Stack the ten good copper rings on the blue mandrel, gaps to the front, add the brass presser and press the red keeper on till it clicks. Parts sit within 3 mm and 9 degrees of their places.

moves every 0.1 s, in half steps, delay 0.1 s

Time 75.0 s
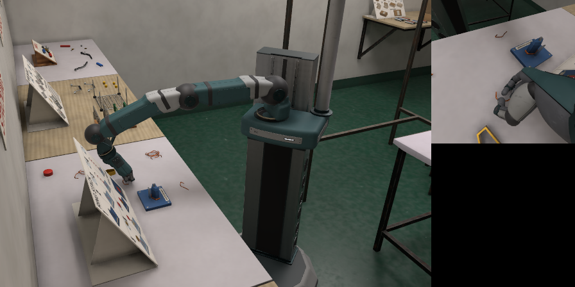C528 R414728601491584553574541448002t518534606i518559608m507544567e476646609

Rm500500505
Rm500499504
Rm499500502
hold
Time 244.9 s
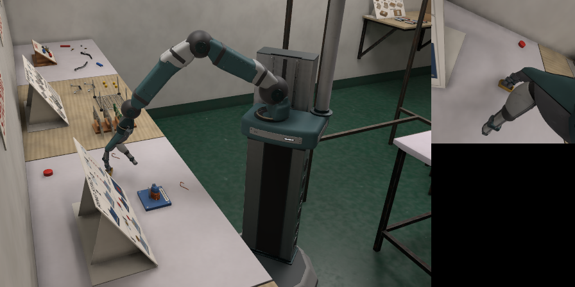C528 R410719607528595487405530510096t515490624i522602625m504604625e487601624

R480500500502492516500t500512500i500487500m500488500
R474506502502490519500t500512500i500489500m500488500
R467510503502488523500t500512500i500495500m500488500
R467512503504488525500t500501500i500499500m500499500
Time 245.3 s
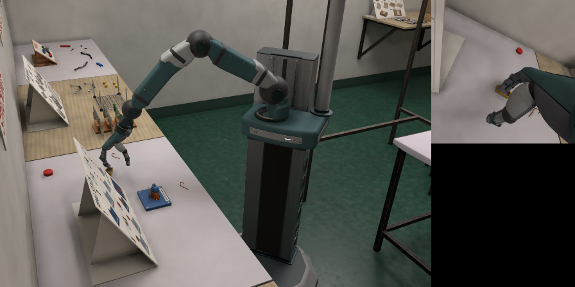C528 R405719608519598489402520505063t515507624i521582625m504587625e487601624

R470510500504490522500t500509500i499493500m500498500
R476508501503492518500t500503500i500498500m500496500
R480508500502494516500i500499500m500495500
R488508501501496512500t500504500i500498500m500498500
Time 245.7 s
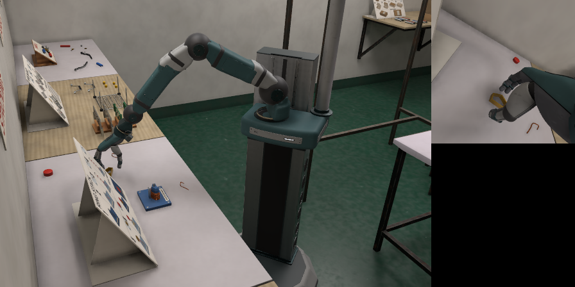C528 R398721608505600493400505498049t515515625i521576625m504582625e485604624

Rt499500500i500501500m500499500
Ri500501500m500499500
Rt500498500
hold
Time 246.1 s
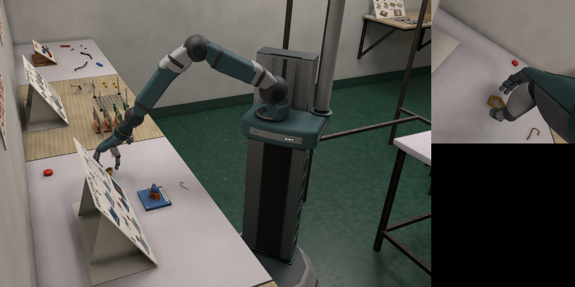C528 R397722608500600494400500496048t515515625i521578625m504578625e485605624

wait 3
R495504506503498500500
R493510510
R494518509
R499520506
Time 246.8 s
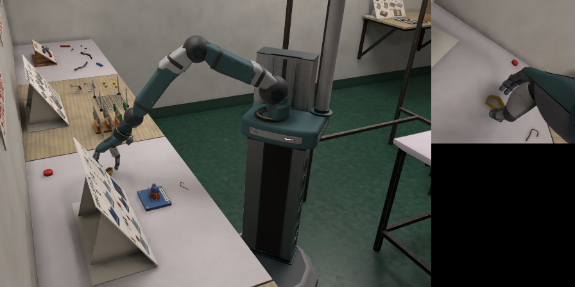C528 R396723610500600495400500495048t515515625i521578625m504578625e484606624

R501520502
R500514500
R500508500
hold
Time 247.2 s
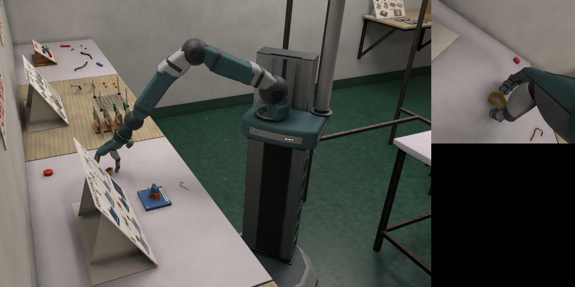C528 R396727610500600495400500495048t515515625i521578625m504578625e483608624

hold
R500500500t500505500i500495500m500495500
hold
Rt500505500i500495500m500495500
Rt500505500i500495500m500495500
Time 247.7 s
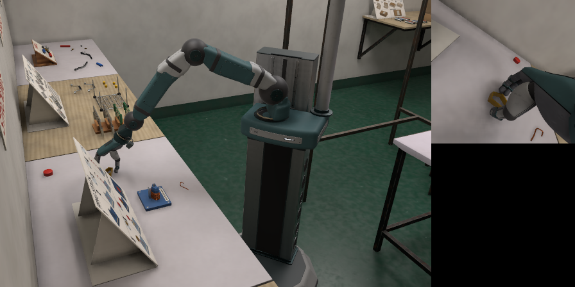C528 R396727610500600495400500495040t515519625i521574625m504574625e483609624

Rt500505500i500495500m500495500
Rt500505500i500495500m500495500
Rt500505500i500495500m500495500
Rt500505500i500495500m500495500
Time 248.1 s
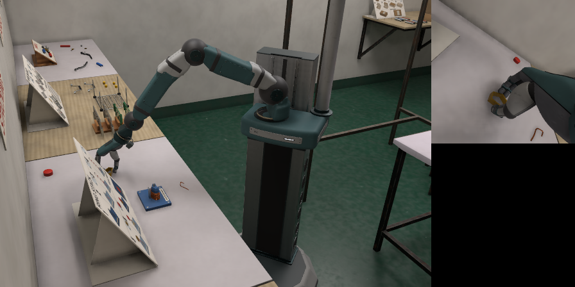C528 R396727610500600495400500495029t515524625i521568625m504568625e483609624

Rt500505500i500495500m500495500
Rt500501500i500499500m500499500
Rt500506498i500497499m500499499
Rt501512497i500494498m500498499
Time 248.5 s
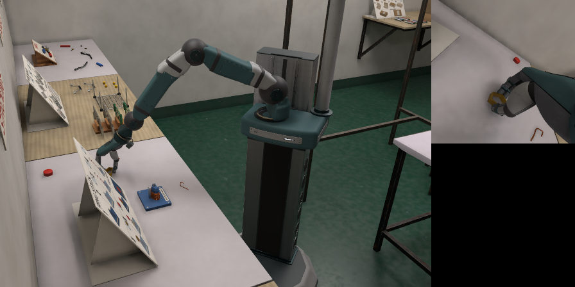C528 R396727610500600495400500495025t515526625i521565626m504565626e483609624

Rt501515496i499491497m500496498
Rt501513496
Rt501513496m500494498
Ri500491498
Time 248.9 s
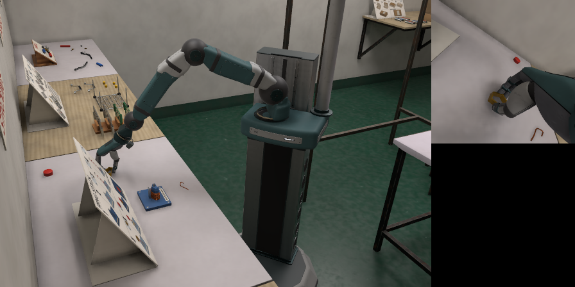C528 R396727610500600495400500495022t515528624i521565625m504565625e483609624

hold
hold
R500490500
R502480499
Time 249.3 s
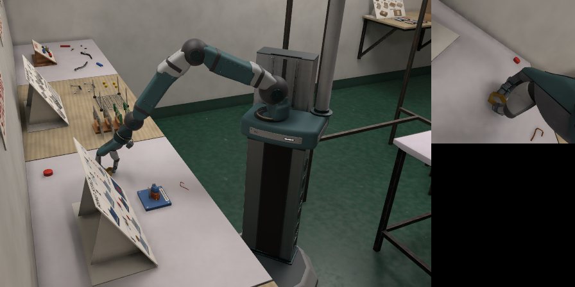C528 R396727610500600495400500495022t515528624i522564626m504565625e483609624

R508466494500498503500
R518456487500498507500
R538450474498494517500
R557450459497492525500
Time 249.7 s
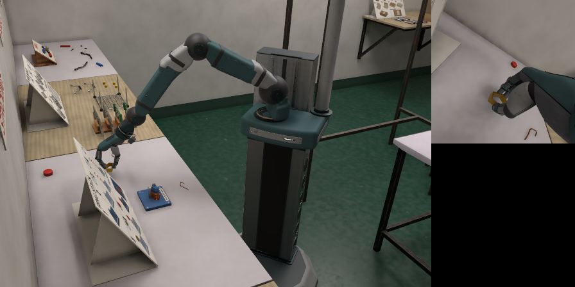C528 R398719608496600495400496494022t515528624i522564626m504565625e486603624

R571454448495490529500
R578458444493488528500
R580464440496486521500
R582468436496484515500
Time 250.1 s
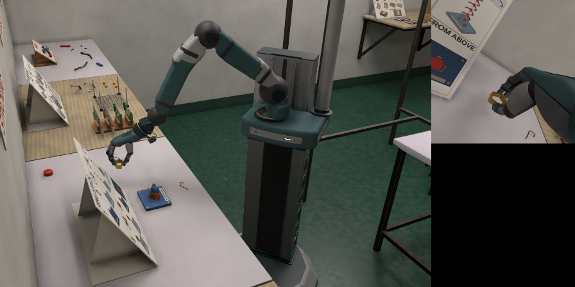C528 R412710598477597490404476487022t515528624i522564626m504565625e495592621

R582474433498484507500
R581478431499482498500
R580484430503482488500
R578490431506482481500
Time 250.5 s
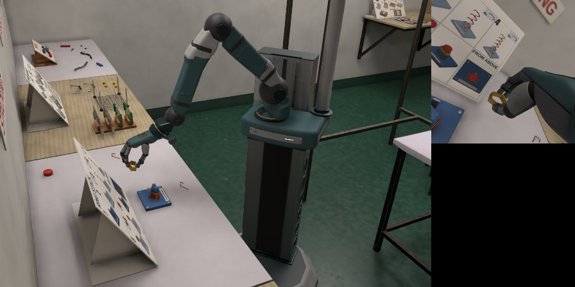C528 R428704585475596486407472476022t516528624i522564626m504565625e504584616

R571496434509482476500
R561502439511484472500
R550506447512486473500
R540510457509488478500
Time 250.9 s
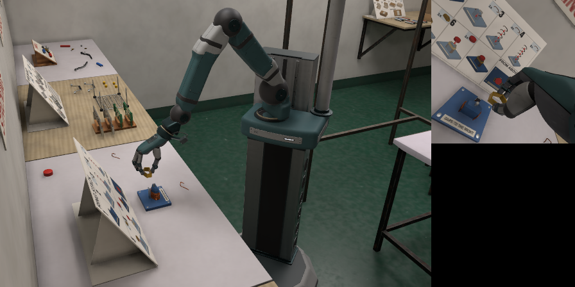C528 R443704573493599491407490463022t516528624i522564626m504565625e512579611

R528518471506492485500
R518524481504496492500
R507518490502498496500
hold
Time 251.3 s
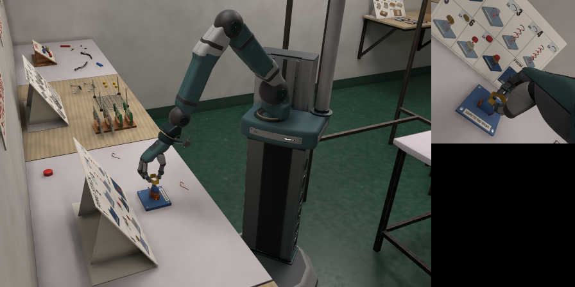C528 R448708568502600495409500459022t516528624i522564626m504565625e512580608

R502500499
hold
hold
hold
hold
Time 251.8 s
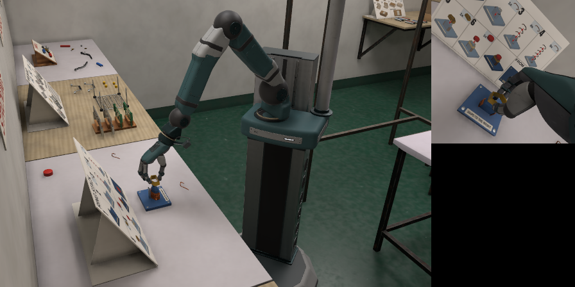C528 R448708568502600495409500458022t516528624i522564626m504565625e512581607

R499504498
R499510498500498500500
R499514498
R500516500
R500516500
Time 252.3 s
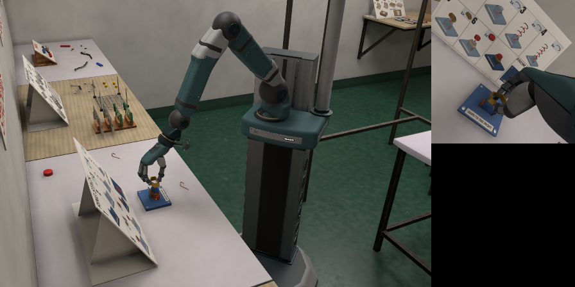C528 R448710567502600496409500458022t516528624i522564626m504565625e511582607

R500514500500500500500
R500512500t500513497i499490497
R500510500
R500506500
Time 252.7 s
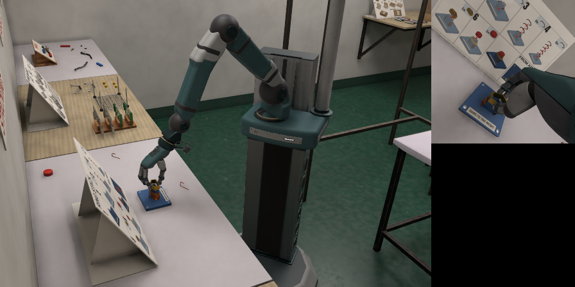C528 R448713567502600496409500458022t515528624i522564626m504565625e509583606

R500504500t500510498i499493498m501497499
Rt500504499i500498499m500499499
Rt500499500i500501500m500501500
Rt500497500i500504500m500503500
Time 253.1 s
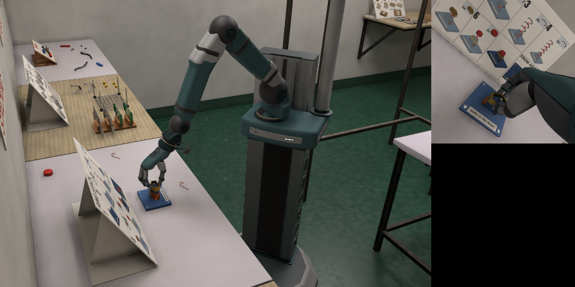C528 R448714567502600496409500458023t515527624i521564625m504565625e508584605

Rt500496499i500506500m500506500
Rt501491499i500513500m500511500
Rt501493500i500514501m500512501
Rt500496501i500514501m500511501
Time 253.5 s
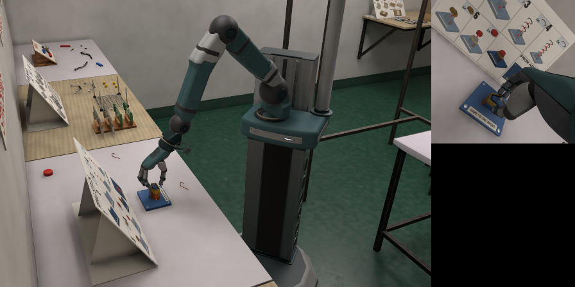C528 R448714567502600496409500458031t515522624i521567625m504569624e508584605

Ri500502500m500504501
Rt500501500i500497500m500498500
hold
hold
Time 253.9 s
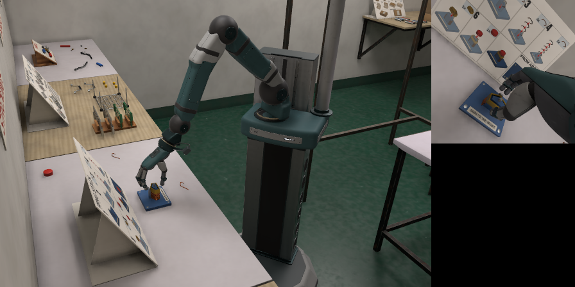C528 R448714567502600496409500458045t515518625i521578626m504578626e508584605

R500492500i500499500
R500484500m500499500
R500474500
R500466500
